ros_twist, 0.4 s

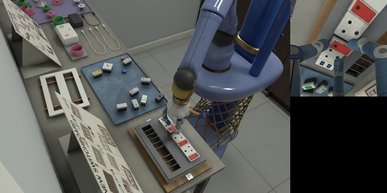R 454 227 93, 0 1 -100, 100 4 0, 35, tips 0 -25 147, 22 13 146, -22 13 146. Base. Camera 891 677 927, -36 -57 -74, -87 49 5

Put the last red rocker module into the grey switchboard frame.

twist: {linear: {x: 0.010, y: 0.001, z: 0.008}, angular: {x: 0.00, y: 0.00, z: 0.00}}
gripper: {position: 0.034}
thumb: {thumb_x: 0.000, thumb_y: 0.006, thumb_z: 0.000}
index: {index_x: -0.003, index_y: -0.001, index_z: 0.000}
middle: {middle_x: 0.004, middle_y: -0.002, middle_z: 0.000}
cmd_vel: {linear: {x: 0.000, y: 0.000}, angular: {z: 0.000}}
